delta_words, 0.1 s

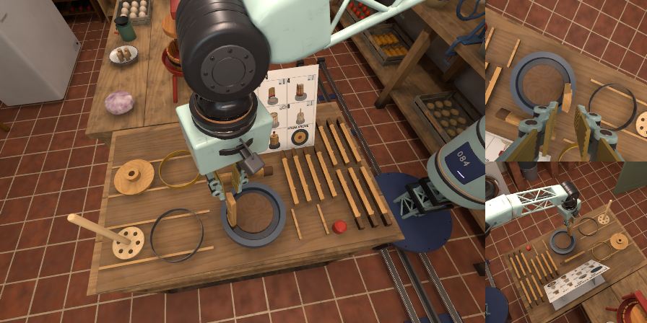R -42 478 215, -5 100 -2, -90 -5 -44, 29. Camera 1593, -2 86 51, 100 2 0

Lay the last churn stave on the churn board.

R right 2 down 25 near 8 cw 1 tipright 1
